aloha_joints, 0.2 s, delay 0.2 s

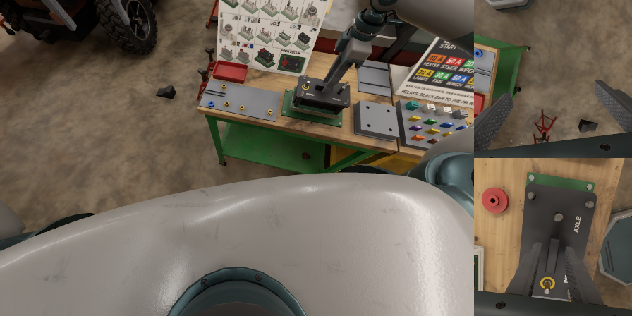R joints 78 71 -73 119 89 -96 -18, 493 -407 122, 0 0 -100, -91 41 0, 36. L joints 107 39 -90 85 -77 102 -133, 657 267 294, 0 0 -100, 0 100 0, 128. Torso joints 682. Head -10 69. Camera 111 -11 555, 35 -6 -93, -17 -98 0
[1.875, 0.686, -1.568, 1.484, -1.352, 1.784, -2.320, 1.00, 1.364, 1.232, -1.283, 2.079, 1.554, -1.682, -0.315, 0.28, 0.682, -0.176, 1.201]

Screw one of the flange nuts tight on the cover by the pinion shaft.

[1.878, 0.684, -1.567, 1.480, -1.350, 1.788, -2.320, 1.00, 1.470, 1.210, -1.284, 2.091, 1.634, -1.752, -0.270, 0.28, 0.680, -0.176, 1.201]
